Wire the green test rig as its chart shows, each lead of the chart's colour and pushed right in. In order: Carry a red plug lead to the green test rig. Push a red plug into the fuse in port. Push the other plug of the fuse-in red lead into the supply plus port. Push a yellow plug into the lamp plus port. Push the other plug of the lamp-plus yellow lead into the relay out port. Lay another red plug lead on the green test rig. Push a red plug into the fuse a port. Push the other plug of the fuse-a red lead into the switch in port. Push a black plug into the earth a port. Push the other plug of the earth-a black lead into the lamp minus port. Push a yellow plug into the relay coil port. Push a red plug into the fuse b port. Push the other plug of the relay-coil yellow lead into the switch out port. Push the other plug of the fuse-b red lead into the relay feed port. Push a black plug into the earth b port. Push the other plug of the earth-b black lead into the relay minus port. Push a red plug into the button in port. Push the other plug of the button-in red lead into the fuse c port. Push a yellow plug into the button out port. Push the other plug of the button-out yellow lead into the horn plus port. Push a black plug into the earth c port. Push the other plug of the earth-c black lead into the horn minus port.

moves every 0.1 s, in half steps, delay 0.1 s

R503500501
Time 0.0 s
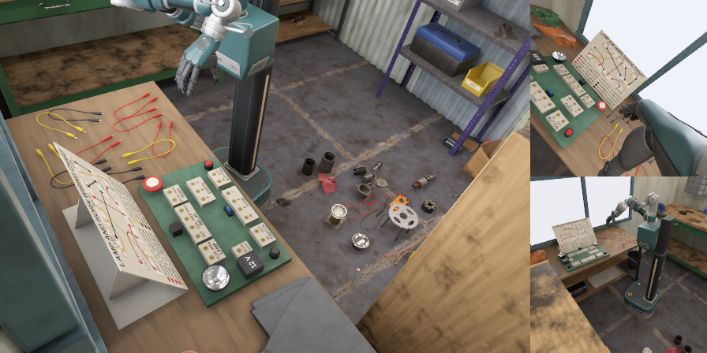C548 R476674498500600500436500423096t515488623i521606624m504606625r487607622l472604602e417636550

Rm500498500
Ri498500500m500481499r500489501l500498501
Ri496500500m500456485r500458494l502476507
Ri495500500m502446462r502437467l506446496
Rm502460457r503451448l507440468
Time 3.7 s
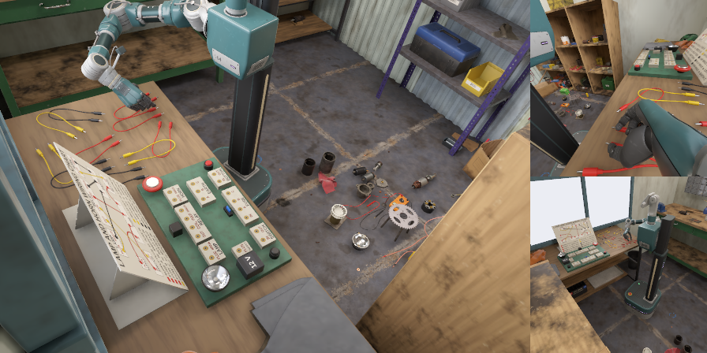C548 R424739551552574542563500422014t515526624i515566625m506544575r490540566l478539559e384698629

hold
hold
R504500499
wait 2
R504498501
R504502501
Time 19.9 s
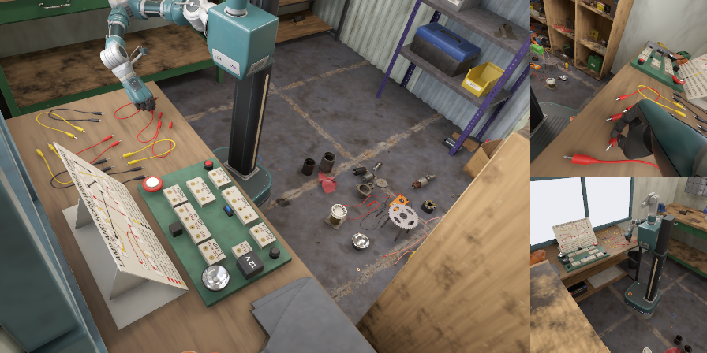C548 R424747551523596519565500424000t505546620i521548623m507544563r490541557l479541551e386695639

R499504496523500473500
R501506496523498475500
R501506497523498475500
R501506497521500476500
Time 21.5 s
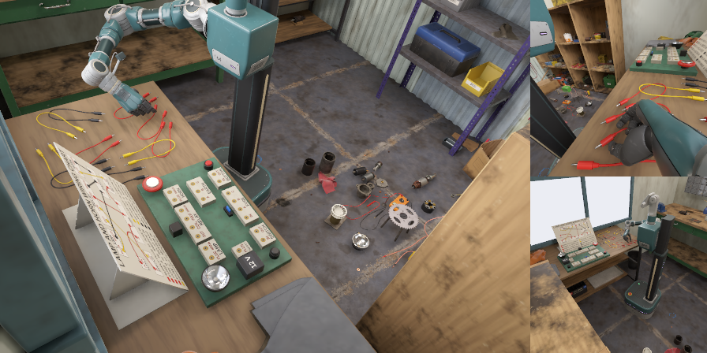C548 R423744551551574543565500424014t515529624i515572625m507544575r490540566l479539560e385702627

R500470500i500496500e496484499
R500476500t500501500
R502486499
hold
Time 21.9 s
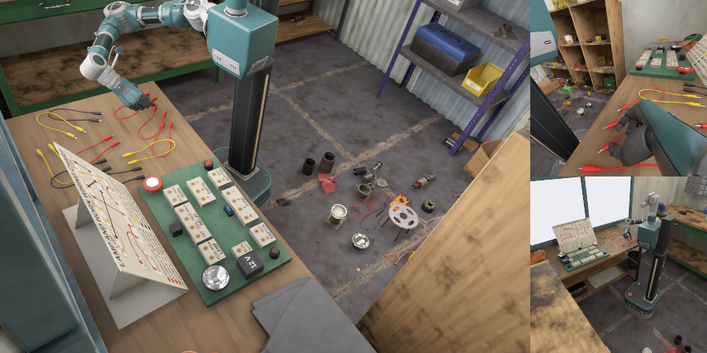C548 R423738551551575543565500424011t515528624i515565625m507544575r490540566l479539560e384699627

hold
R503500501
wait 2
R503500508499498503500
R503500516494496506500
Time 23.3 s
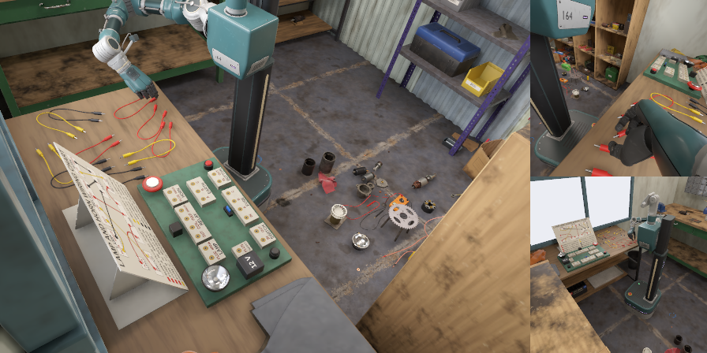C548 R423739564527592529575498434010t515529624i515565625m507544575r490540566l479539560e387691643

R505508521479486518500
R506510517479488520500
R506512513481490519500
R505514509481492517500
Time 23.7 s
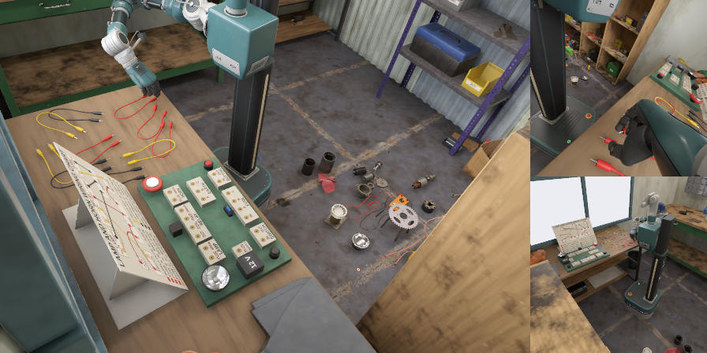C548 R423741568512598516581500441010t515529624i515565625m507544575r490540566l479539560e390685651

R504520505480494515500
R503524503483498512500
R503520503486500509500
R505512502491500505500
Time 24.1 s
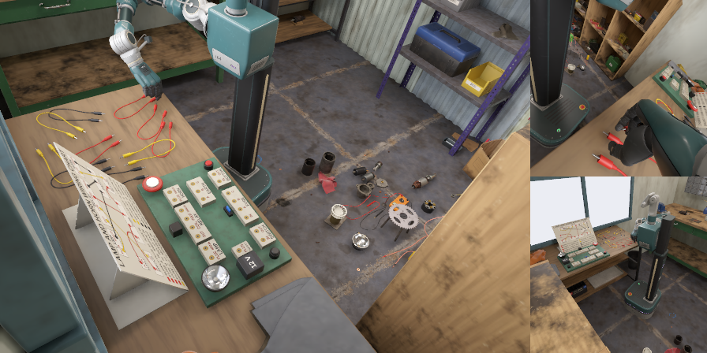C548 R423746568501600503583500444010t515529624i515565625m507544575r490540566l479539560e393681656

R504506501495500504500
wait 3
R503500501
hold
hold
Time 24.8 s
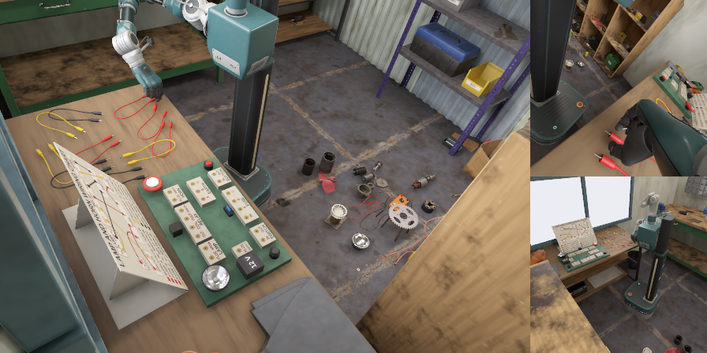C548 R423746568500600500583500444010t515529624i515565625m507544575r490540566l479539560e393680657

R502502499
R499502498
hold
R502502499
hold
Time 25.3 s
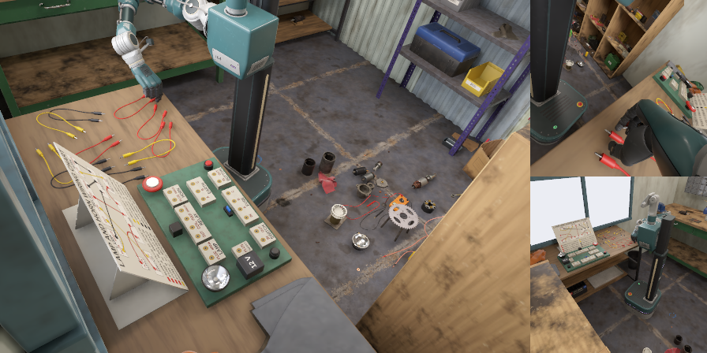C548 R423747568500600501583500444010t515529624i515565625m507544575r490540566l479539560e393680657

hold
R503502501
hold
R502504499i500500501
hold
R502500499
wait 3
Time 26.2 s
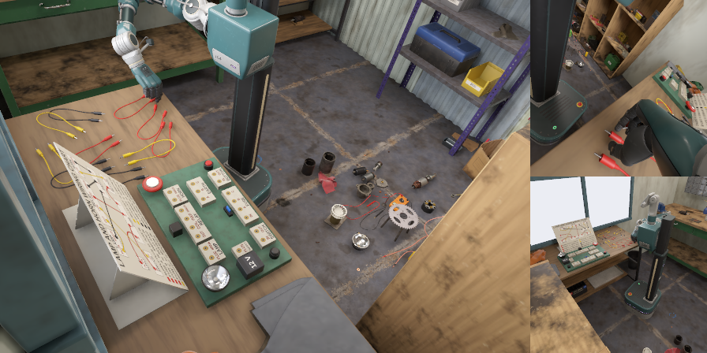C548 R423747568500600500583500444010t515529624i515564626m507544575r490540566l479539560e393680657

Ri499501500
hold
Rt500501501i500497500
Rt500503501i501494500
R503502501t500504500
Rt500506500i501493500
Rt500506500i501493500
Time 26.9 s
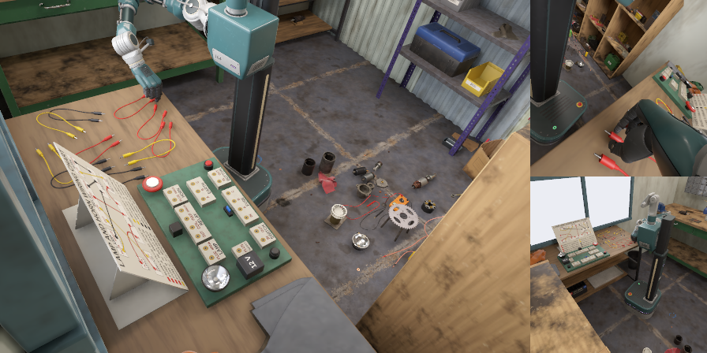C548 R423747568500600500583500444004t515533625i516560626m507544575r490540566l479539560e393680657

Rt500505500i501492499
Rt500502499i501494498
Rt500506498i501491497m500500498r500500499l500500499
Rt501509497i502489496m500500497r500500497l500500497
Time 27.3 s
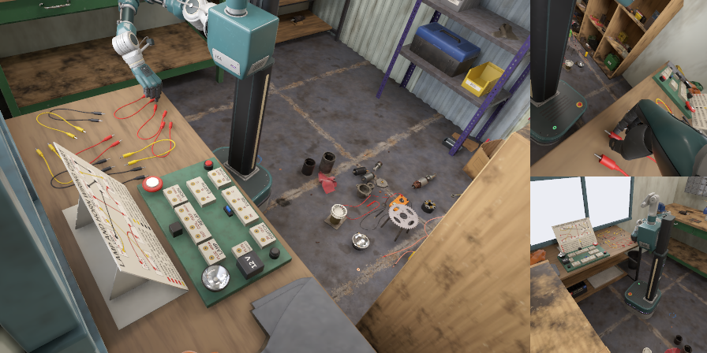C548 R423747568500600500583500444001t515534625i516557626m507544575r490540566l479539560e393680657

Ri502490497m500500497
Rt501510497m500500497r500500497l501500497
Rt501509497m500500497r500500497l501501498
Rm500500497l501501498
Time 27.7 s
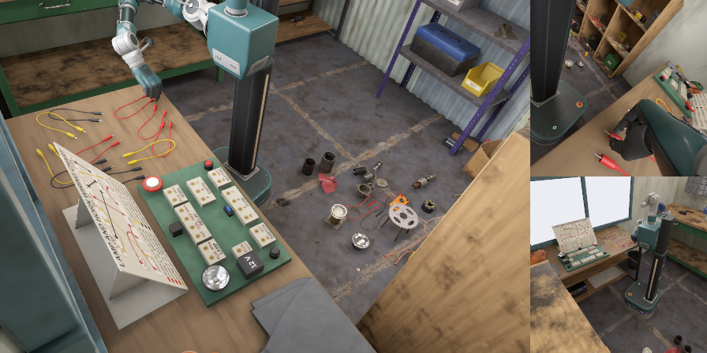C548 R423747568500600500583500444000t515535625i516557626m507544571r490540562l479539556e393680657

Ri501489497m500500497r500500497l500500498
hold
Rm500500497r500501497l500500498
R500502500
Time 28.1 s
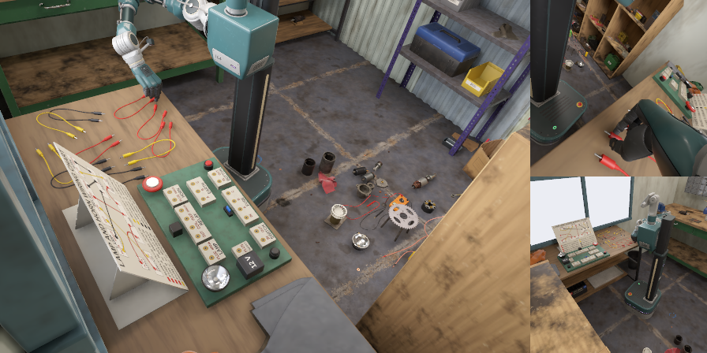C548 R423747568500600500583500444000t515535624i516556627m507544567r490540559l479540554e393680657

R500500500m500500497l500501499
R500498500504500499500
R499498498507500496500m500501498r500501499l500501499
R501498496510500492500
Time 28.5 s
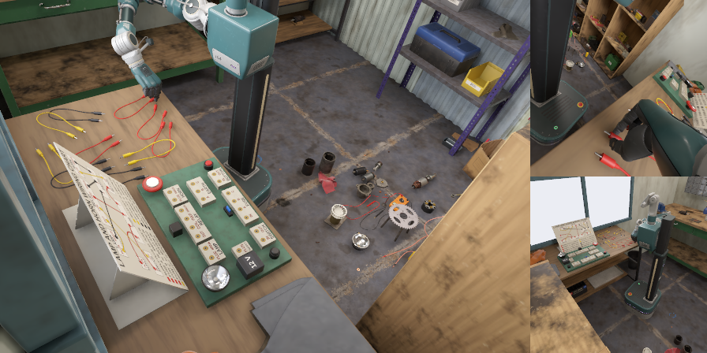C548 R423747568501600502583500444000t515535624i516556627m507544564r490541558l479541552e393680657

R502500495516500490500
R501500496519500487500
R501500496523500486500
R501500496524500483500
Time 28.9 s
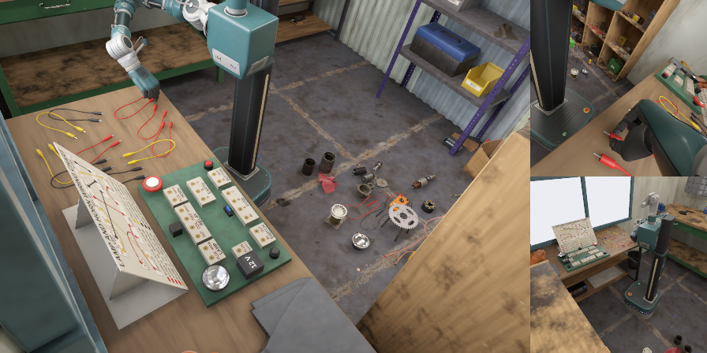C548 R423747568509599513583500444001t515535624i516556627m507545563r490542557l478541552e391685653

R501500496524500483500
R499500496521500487500
R501500497518500490500i501493497r500501500
R502502499511500494500
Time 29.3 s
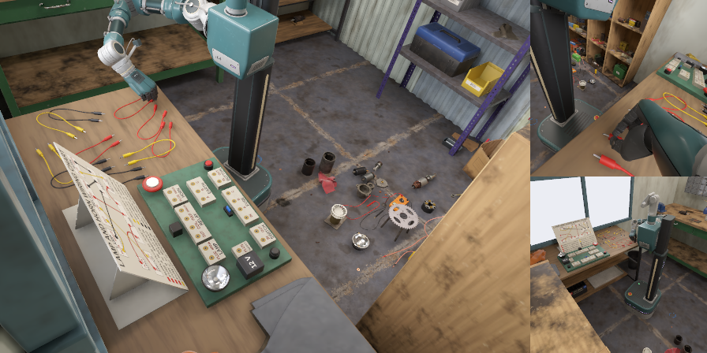C548 R423746567519594528583500444000t516538623i517552625m507545563r490542557l478541552e388691645

Rm500499501l500500501
hold
hold
hold
R503502501495500504500t500502500i500498500
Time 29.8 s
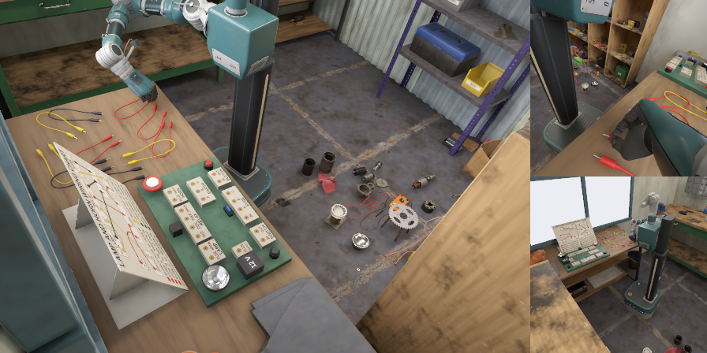C548 R423746568521593531583500444000t516540623i517551624m507544564r490543557l478541552e387693643

R505500502492500507500t500499500i500499500
R506498504485500511500i500501500
R506496504479500513500t500498500i500502500
R506492506475500515500t500498500i500503500
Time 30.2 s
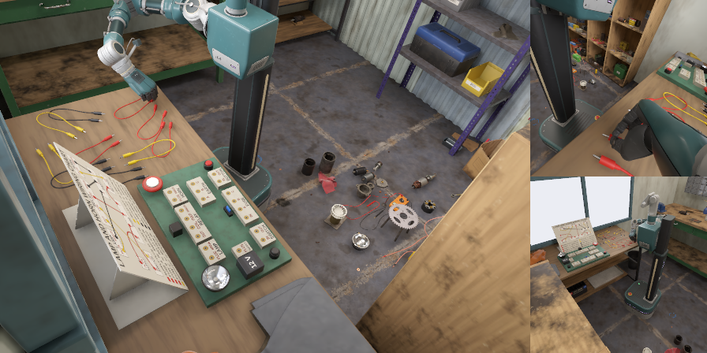C548 R423746568517595526583500444000t516538623i517551625m507544564r490543557l478541552e388691646

R506490506476500517500t500497500i499504500
R506490506476500517500t500493500i499510500m500499503r500500502l500499502
R506490504477500514500t500494501i499510501m500499505l501499504
R505492502481500513500t500495501i499508501m500500503r500497504l500500503
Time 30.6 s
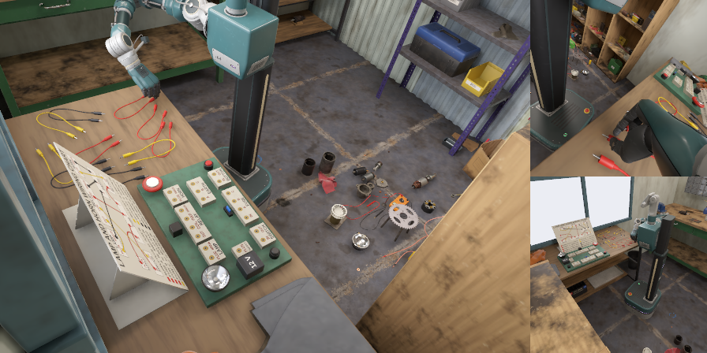C548 R423744568506599510583500444000t516535623i516556625m507544565r490543558l478541553e391684654

R503496503486500509500m500500502r500498504l500500503
Ri499502500m500500502
R503498501r500500502l500500502
Rm499500502r500500502
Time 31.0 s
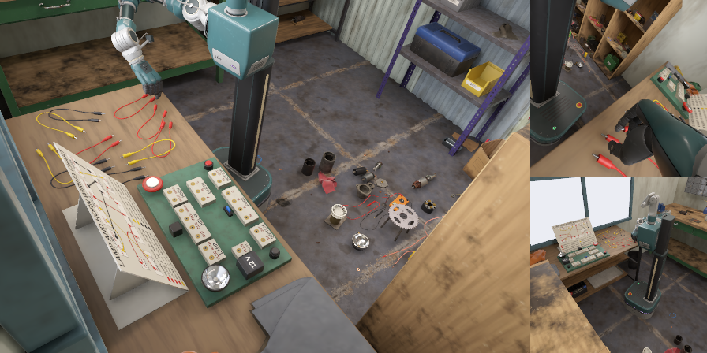C548 R423744568500600500583500444009t516530624i515564626m507543569r490540562l478540557e394679658

Rt499499500m499500502r500500502
Rm500500502l501499502
Rt499495501i499506501m500500502r500500501
Rt500483502i499519502m500500502l501499501
Rt500470501i499530500r500500501
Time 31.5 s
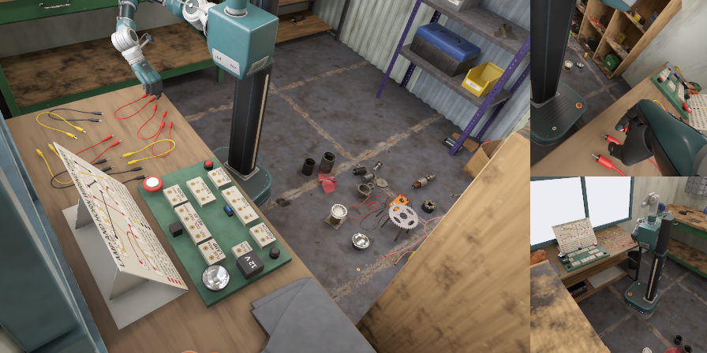C548 R423743568500600500583500444014t515526625i514568626m506543573r490540565l479539560e394679658

Rt500466498i500531497m500500501
Rt500475496i501522496
Rt500487497
hold
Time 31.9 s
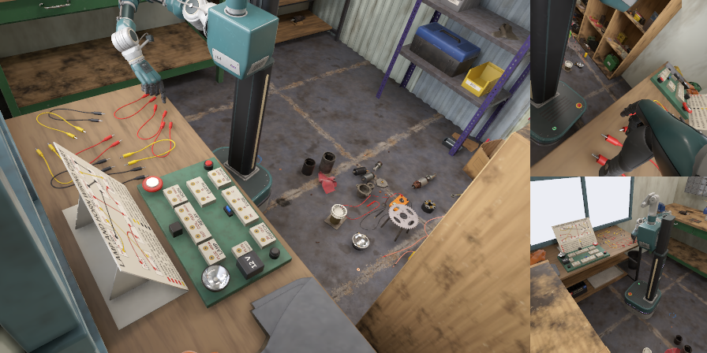C548 R423743568500600500583500444070t515489623i515605624m506543574r490540566l479539560e394679658

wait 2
Rt500505501i500496501
Rt500512502i500487502
Rt500515501i500482497
Rt500513497i500486494
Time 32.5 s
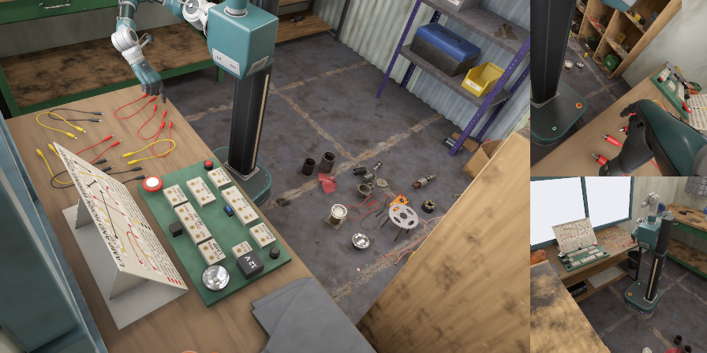C548 R423743568500600500583500444059t515496625i515596625m506543574r490540566l479539560e394679658

Rt500510491i500489486
Rt501511484i501489486
Rt501509486i502489490
Rt501510490i502490496
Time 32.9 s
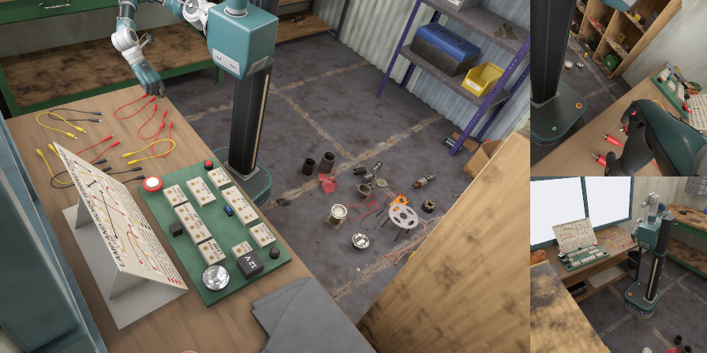C548 R423743568500600500583500444033t516513613i516577609m506543574r490540566l479539560e394679658

Rt501511496i501494499
Rt501510499i500495500
Rt501508500i500495500
Rt499497500i500498500
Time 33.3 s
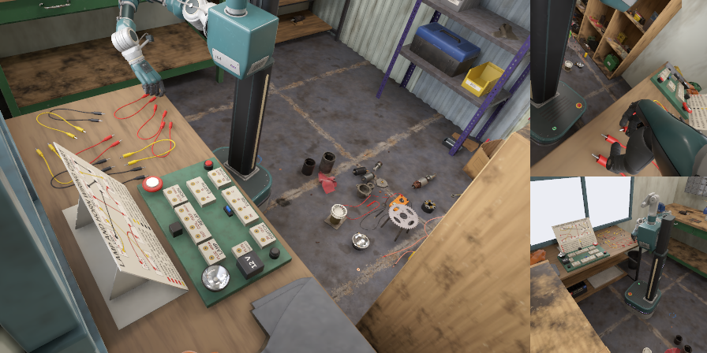C548 R423743568500600500583500444015t517526607i517568608m506543574r490540566l479539560e394679658

Rt499495500
Rt500501500i500499500
Rt501503500
Rt501504500
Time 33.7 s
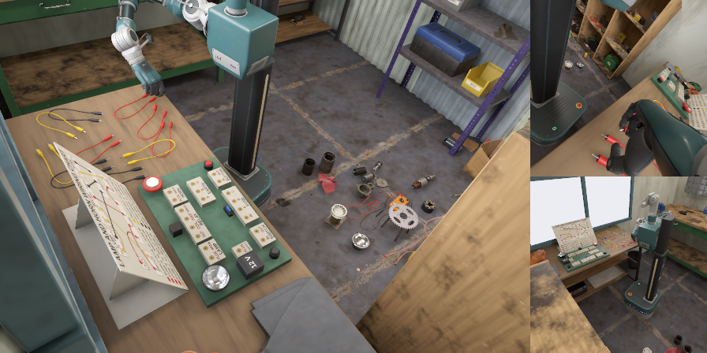C548 R423743568500600500583500444016t517524607i517567608m506543574r490540566l479539560e394679658

Rt500501499i500498499
Ri500499500
hold
Rt500502499i500497499m500500499r500500499l500500499
Rt501502500i500500501m500500501r500500501l500499500
Ri500498499m500501500r499500500l500500499
Ri500501500m500500501r500500501l500500501
Rt500500501i500501500
hold
Rt500501500i500500501
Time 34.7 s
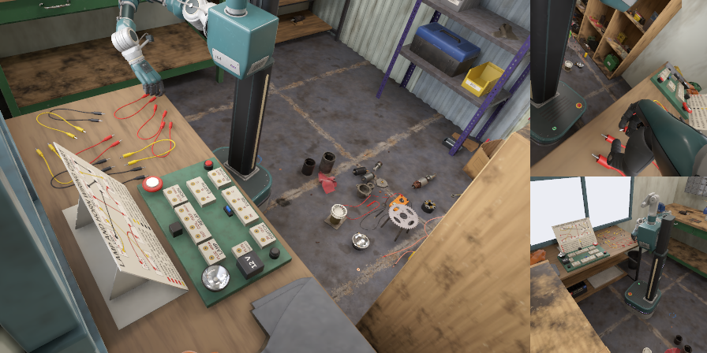C548 R423743568500600500583500444011t518528607i518565608m506543574r490540566l479539560e394679658

R499500503502500499500t500502499i500498499m500500499r500500499l500500499
R493498504505500496500t500501500i500499500m500501500r500500499
R486500509510500492500r499500500
R480502511515498489500r500500501
R479504512517498488500
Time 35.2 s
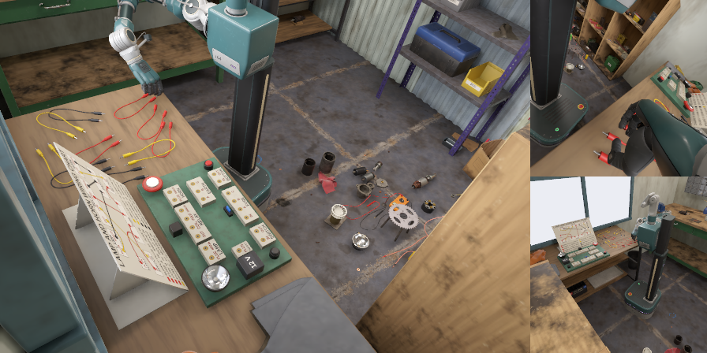C548 R422743570503600504583500444009t518529606i518564608m506544574r490540566l478539559e394679658

R478506510519500487500
R482508508519500487500
R486510507519500487500
R491510503519500487500
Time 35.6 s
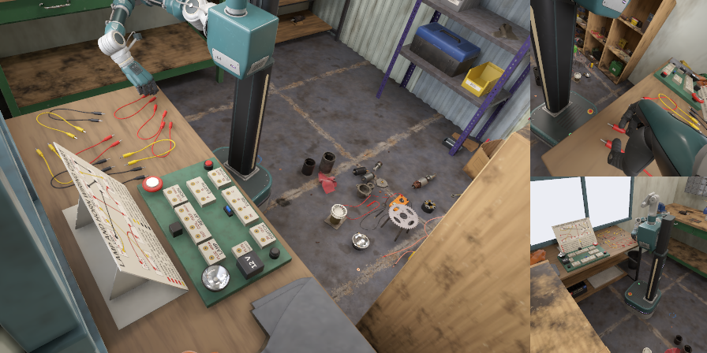C548 R417745572512598516583499444010t518529606i518564608m506544574r490540566l478539559e392683654

R494512502517498488500
R500516500516498490500
R503520501513500494500
R504520501509500495500
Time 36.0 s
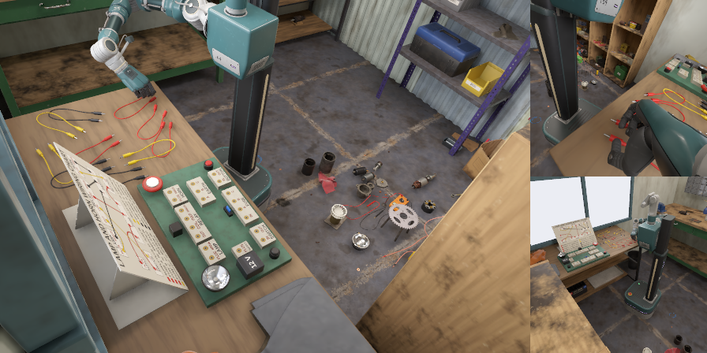C548 R416747573521594528583498445010t518529606i518564608m506544574r490540566l478539559e390688649

R502516499507500496500
hold
R502506499
hold
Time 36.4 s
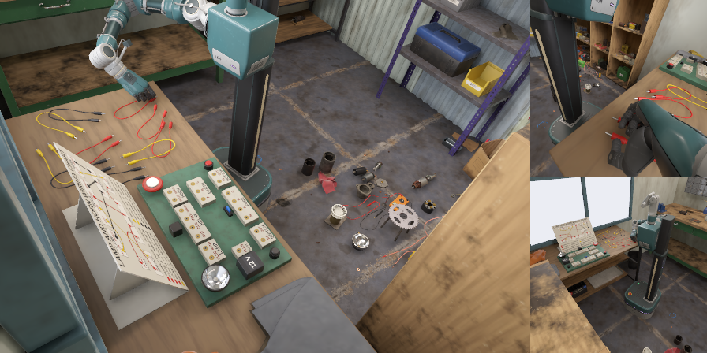C548 R416750573524591533583498444009t518529606i518564607m506544574r490540566l478539559e389691647

hold
Ri499501501
hold
R500506500
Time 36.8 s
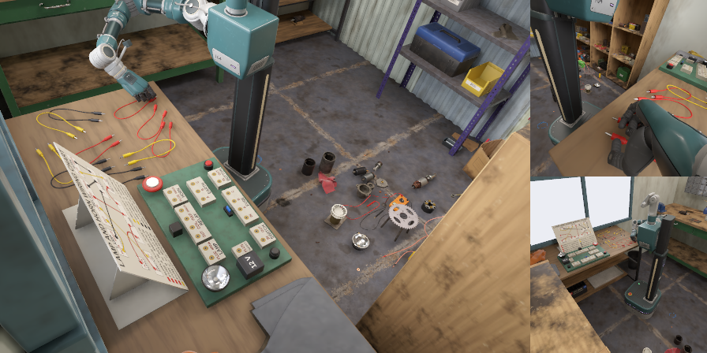C548 R416750573525591532583497444009t518529606i518564607m506544574r490540566l478539559e389691647

R500508500
hold
R502510499
R502500499501500502500i499501502
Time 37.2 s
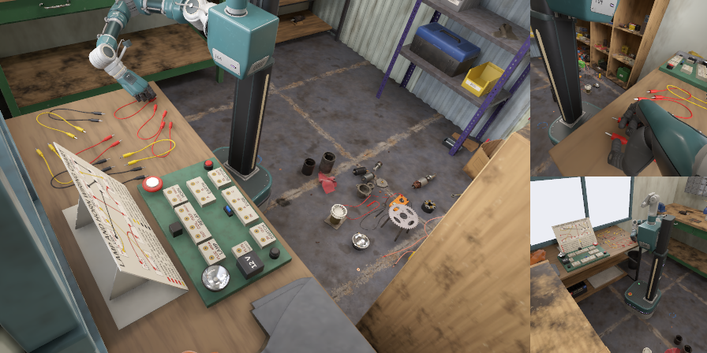C548 R416750573525591532583497445009t518529606i518564607m506544574r490540566l478539559e389691647

hold
hold
Ri499500500
hold
hold
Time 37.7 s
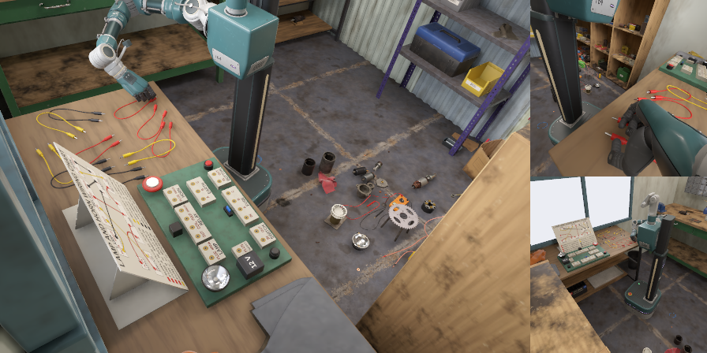C548 R416750573525591532583497445010t518529606i517565609m506544574r490540566l478539559e389691647

R500496500505502502500
R500490500509502501500i500499499
R501482497513504500500
R501476497516504497500
R499476496519502494500
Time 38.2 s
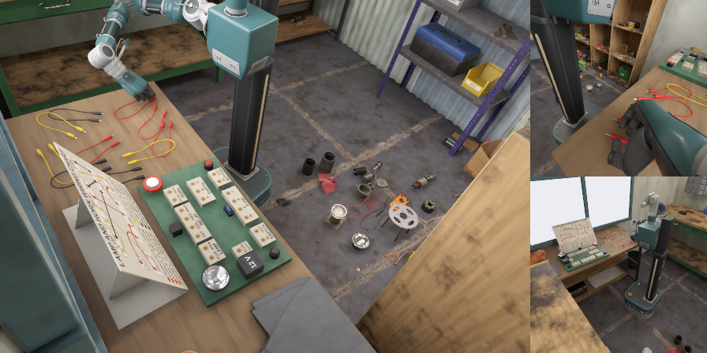C548 R416748573525590537582500443010t518529607i517565608m506544574r490540566l478539559e388692646

R498480494522502490500
R496484493523500488500
R494488494523500488500
R494490494518500492500
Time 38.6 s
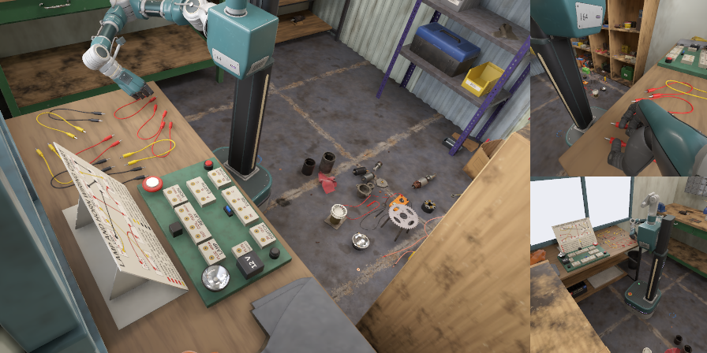C548 R415743573532580551582503443010t518529607i518564608m506544574r490540566l478539559e386696638

R496492495513500494500
R499496498508500497500
hold
hold
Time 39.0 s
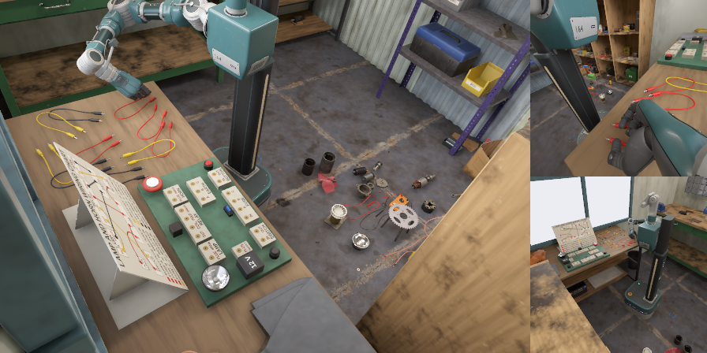C548 R414742572535574557582505443010t518529607i518564608m506544574r490540567l478539559e386697636

hold
R502498499t500498504i499504506
Rt500487513i497517515
Rt500474517i496531516
Rt499466512i499534508
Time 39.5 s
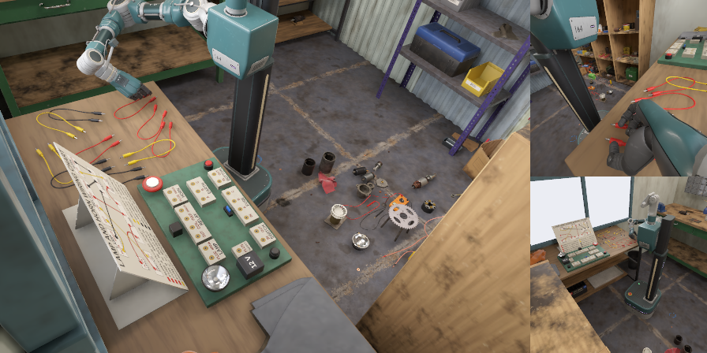C548 R414742572535574557582505443024t518521616i515577620m506544574r490540566l478539559e386697636

Rt500474504
Rt498485499
Rt498494498
Rt498497499i500501500
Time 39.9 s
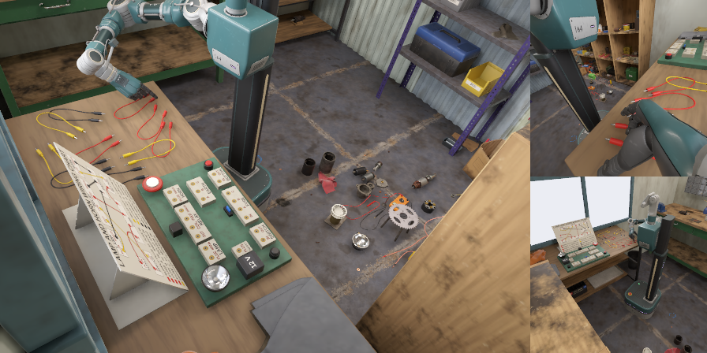C548 R414742572535574557582505443070t516490624i515605624m506544574r490540566l478539559e386697636

hold
Rt499505502i500494502
Rt500510501i500488502
Rt500511501i500488501
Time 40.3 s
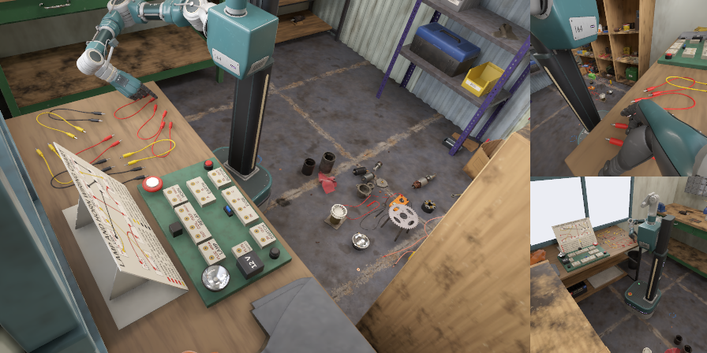C548 R414742572535574557582505443067t515491624i515602625m506544574r490540566l478539559e386697636

Rt500511500i500490500
Rt500510500i500491500
Rt500511500i500489500
Rt500511500i500490500
